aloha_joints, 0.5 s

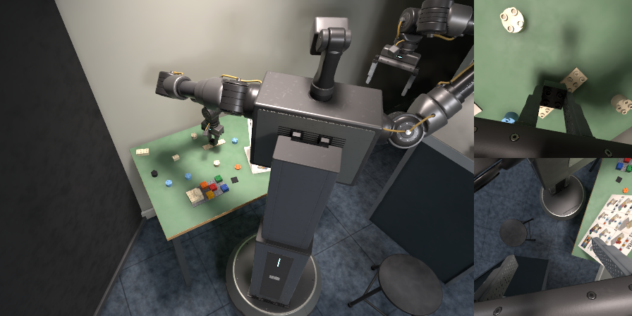R joints 144 42 -88 136 -72 66 -143, 266 -216 1377, -21 6 -98, 30 95 0, 110. L joints 51 63 -96 95 -50 -20 99, 365 464 807, 1 1 -100, 29 96 1, 30. Torso joints 880. Base. Camera -725 38 2022, 63 17 -76, 27 -96 1
[0.898, 1.100, -1.668, 1.665, -0.878, -0.356, 1.735, 0.28, 2.512, 0.729, -1.538, 2.378, -1.256, 1.151, -2.503, 1.00, 0.880, 0.000, 0.000, 0.000]

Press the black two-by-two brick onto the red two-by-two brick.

[0.738, 1.220, -1.737, 2.002, -0.724, -0.596, 1.593, 0.00, 2.511, 0.729, -1.538, 2.379, -1.256, 1.149, -2.503, 1.00, 0.880, 0.000, 0.000, 0.000]
